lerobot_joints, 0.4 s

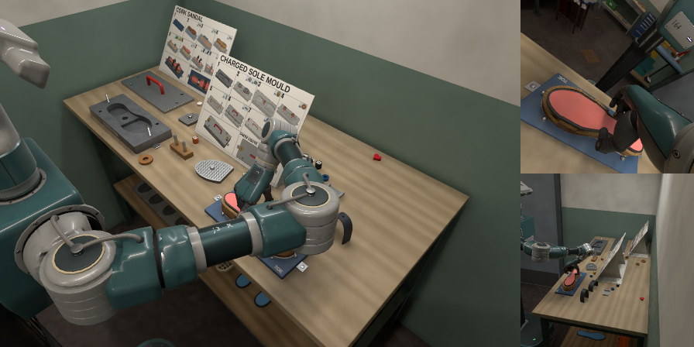R joints 86 27 -98 81 117 -103 -125, 468 -81 67, 0 -4 -100, -100 -2 0, 28, tips 16 17 107, 16 76 108, 6 44 74, -10 40 66, -22 39 59. Torso joints 683. Base. Camera 46 -519 772, 52 52 -68, 70 -71 -1
{"j1.pos": 86.2, "j2.pos": 26.8, "j3.pos": -98.1, "j4.pos": 81.2, "j5.pos": 116.9, "j6.pos": -103.5, "j7.pos": -124.7, "grip.pos": 29, "thumb_x.pos": 16.5, "thumb_y.pos": 17.0, "thumb_z.pos": 106.8, "index_x.pos": 16.2, "index_y.pos": 76.0, "index_z.pos": 107.7, "middle_x.pos": 6.2, "middle_y.pos": 43.6, "middle_z.pos": 74.2, "ring_x.pos": -9.9, "ring_y.pos": 40.3, "ring_z.pos": 66.5, "little_x.pos": -21.6, "little_y.pos": 38.9, "little_z.pos": 59.3, "t1.pos": 682.6, "forward.pos": 0.0, "left.pos": 0.0, "turn_left.pos": 0.0}

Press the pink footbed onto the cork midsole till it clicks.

{"j1.pos": 85.1, "j2.pos": 26.6, "j3.pos": -98.3, "j4.pos": 80.7, "j5.pos": 115.9, "j6.pos": -102.8, "j7.pos": -125.3, "grip.pos": 29, "thumb_x.pos": 16.5, "thumb_y.pos": 17.1, "thumb_z.pos": 106.8, "index_x.pos": 16.2, "index_y.pos": 76.5, "index_z.pos": 107.6, "middle_x.pos": 6.2, "middle_y.pos": 43.6, "middle_z.pos": 74.2, "ring_x.pos": -10.0, "ring_y.pos": 40.6, "ring_z.pos": 66.1, "little_x.pos": -20.6, "little_y.pos": 39.3, "little_z.pos": 59.9, "t1.pos": 682.6, "forward.pos": 0.2, "left.pos": -0.2, "turn_left.pos": 0.0}
